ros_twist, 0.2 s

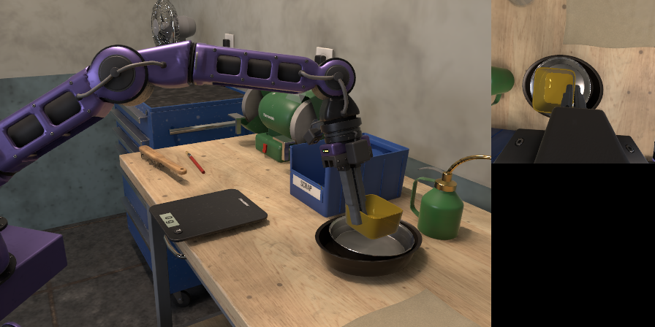R 689 219 89, 28 -19 -94, -71 -71 -7, 3. Camera 694 -479 444, -27 89 -36, 96 29 0

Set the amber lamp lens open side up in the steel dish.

twist: {linear: {x: 0.007, y: -0.005, z: -0.076}, angular: {x: 0.00, y: 0.00, z: 0.00}}
gripper: {position: 0.000}
